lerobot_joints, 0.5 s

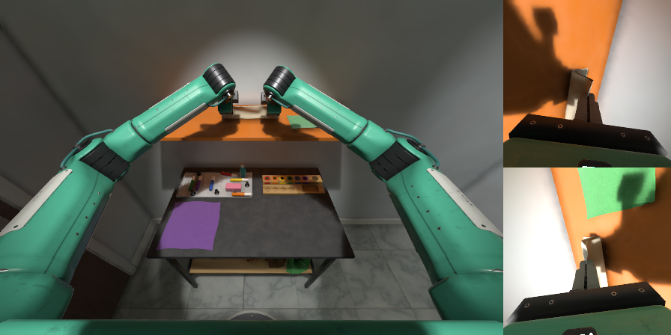R joints 83 20 -66 82 -142 82 145, 811 -77 482, 76 0 -64, -64 0 -76, 2. L joints 83 21 -65 83 -141 82 144, 811 93 487, 76 0 -65, 65 0 76, 2. Torso joints 755. Base. Head 0 43. Camera 141 0 771, 73 0 -68, 0 -100 0
{"right_j1.pos": 82.9, "right_j2.pos": 19.7, "right_j3.pos": -66.1, "right_j4.pos": 82.4, "right_j5.pos": -141.9, "right_j6.pos": 81.5, "right_j7.pos": 144.8, "right_grip.pos": 2, "left_j1.pos": 82.7, "left_j2.pos": 21.1, "left_j3.pos": -65.0, "left_j4.pos": 83.1, "left_j5.pos": -141.4, "left_j6.pos": 82.1, "left_j7.pos": 143.7, "left_grip.pos": 2, "t1.pos": 754.9, "forward.pos": 0.0, "left.pos": 0.0, "turn_left.pos": 0.0, "pan.pos": 0.1, "tilt.pos": 42.9}

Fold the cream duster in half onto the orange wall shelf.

{"right_j1.pos": 80.1, "right_j2.pos": 23.2, "right_j3.pos": -67.9, "right_j4.pos": 91.9, "right_j5.pos": -145.6, "right_j6.pos": 82.7, "right_j7.pos": 150.6, "right_grip.pos": 1, "left_j1.pos": 79.9, "left_j2.pos": 24.9, "left_j3.pos": -67.0, "left_j4.pos": 92.8, "left_j5.pos": -145.0, "left_j6.pos": 83.1, "left_j7.pos": 149.8, "left_grip.pos": 0, "t1.pos": 754.3, "forward.pos": 0.0, "left.pos": 0.0, "turn_left.pos": 0.0, "pan.pos": 0.3, "tilt.pos": 42.9}
